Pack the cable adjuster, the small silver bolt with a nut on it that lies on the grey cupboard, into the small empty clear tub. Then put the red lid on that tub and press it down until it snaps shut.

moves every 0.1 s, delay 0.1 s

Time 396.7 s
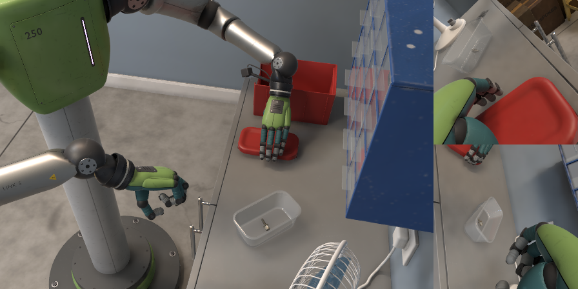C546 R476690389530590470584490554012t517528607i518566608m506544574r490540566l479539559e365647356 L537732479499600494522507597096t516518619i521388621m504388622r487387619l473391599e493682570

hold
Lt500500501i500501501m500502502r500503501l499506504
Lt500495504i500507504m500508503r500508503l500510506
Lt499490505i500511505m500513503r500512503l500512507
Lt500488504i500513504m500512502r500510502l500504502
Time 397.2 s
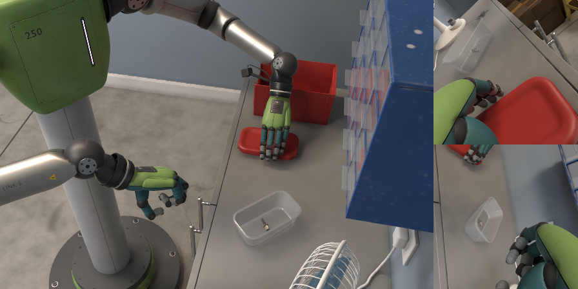C546 R476690389530590470584490554012t517528607i518566608m506544574r490540566l479539559e365647356 L537732479499600494522507597096t515516622i521392623m504393624r487393620l473400605e493682570

Lt500487502i500511501m500510500r500506501l500503501
Lt500493502i500503501m500501500r500501500l500499500
Lt500482504i500506502m500502500r500502500
Lt500471506i499513504m500506501r500503501
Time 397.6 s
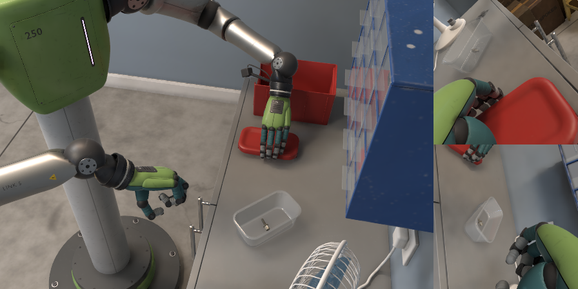C546 R476690389530590470584490554012t517528607i518566608m506544574r490540566l479539559e365647356 L537732479499600494522506597096t515511623i521397625m504399625r487398621l472403606e494682570

Lt500468504i499518504m500509501r500505501
Lt500469503i499520503m500511500r501506501l500501500
Li500521503r501505501l500502501
Li500521503m500511500r501506501
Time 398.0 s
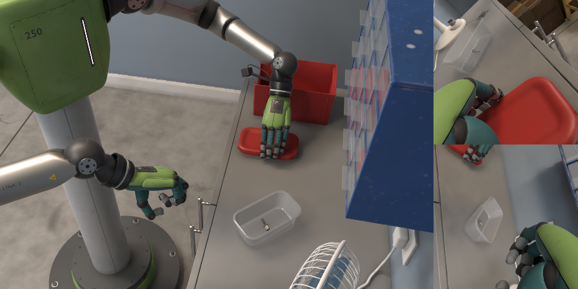C546 R476690389530590470584490554012t517528607i518566608m506544574r490540566l479539559e365647356 L537732479499600494522507597095t515508624i521397625m504399625r487398621l472403606e494682570

Lt499470503i500519503
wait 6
L500499500
L500497500
L500495500
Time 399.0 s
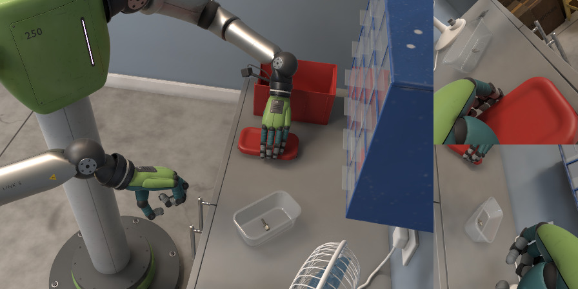C546 R476690389530590470584490554012t517528607i518566608m506544574r490540566l479539559e365647356 L537732479499600494522506597094t515508624i521398625m504399625r488399622l472405607e494682570

L500494500
L500493500
L500492500
L500491500
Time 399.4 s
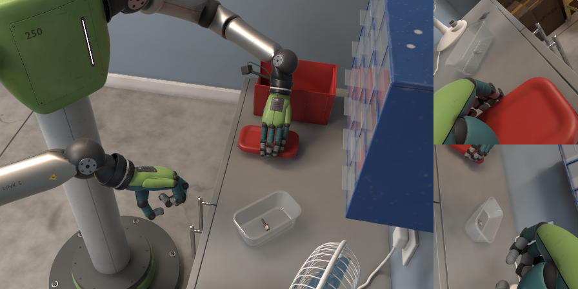C546 R476690389530590470584490554012t517528607i518566608m506544574r490540566l479539559e365647356 L537730479499600494522507597094t515508624i521398625m504399625r488399622l472405607e494681571

L500491500
hold
hold
hold
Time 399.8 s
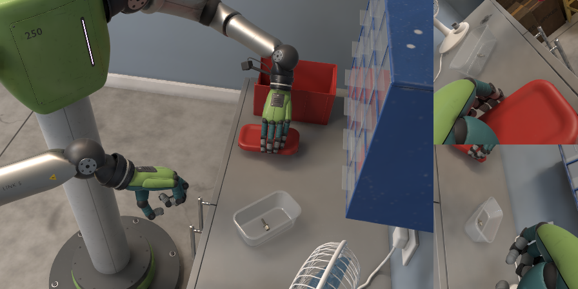C546 R476690389530590470584490554012t517528607i518566608m506544574r490540566l479539559e365647356 L537726479499600494522506597093t515507624i521399625m504399625r488399622l472405607e495680571

hold
hold
Lt499471503m501511501r499505501
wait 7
L500499497500499500500
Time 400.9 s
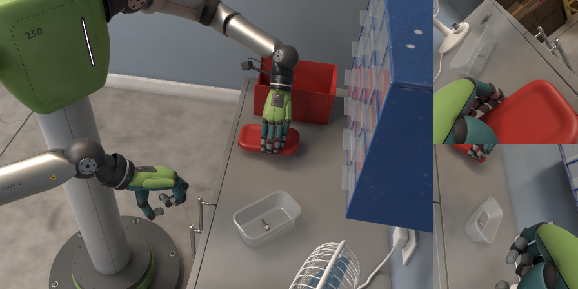C546 R476690389530590470584490554012t517528607i518566608m506544574r490540566l479539559e365647356 L537726479499600494522507597093t515508624i521400625m504400626r487400622l472405607e495680571

L499498495500497500500
L499498493500496501500
L499499492500495501500
L500499490500494500500
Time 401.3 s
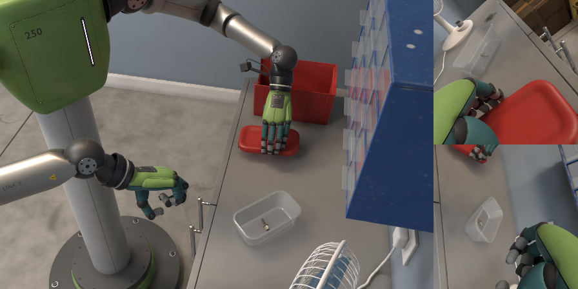C546 R476690389530590470584490554012t517528607i518566608m506544574r490540566l479539559e365647356 L537726477498600494517507598093t515508624i521400625m504400626r487400622l472405607e495680571

L499498488500493500500
L499498486501492501500
L499499485501492501500
L500498485500492500500
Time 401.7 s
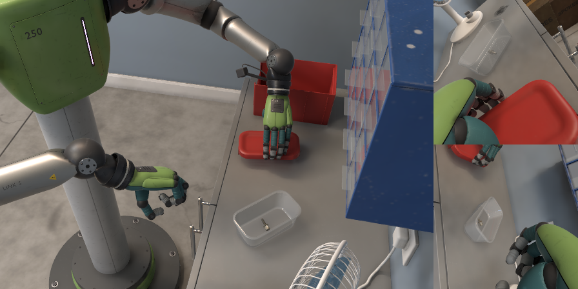C546 R476690389530590470584490554012t517528607i518566608m506544574r490540566l479539559e365647356 L536725471498600495506506600093t515508624i521400625m504400626r487400622l472405607e496681569

L500498485500491501500
L500497485500491501500
L499497485500491500500
L499498486500491500500t500471503
